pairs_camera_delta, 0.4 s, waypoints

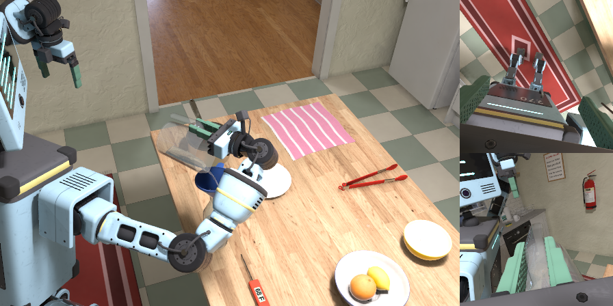R -90 -74 1263, -84 -37 39, 54 -56 62, 22. L -494 -220 1356, -1 74 68, 90 30 -31, 110. Camera 2188, 1 -74 -68

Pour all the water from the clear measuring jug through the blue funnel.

R: position x=+6 y=+1 z=-4 rotation rx=+1.6 ry=-1.4 rz=+1.6 grip=-22 | L: position x=+0 y=+0 z=+0
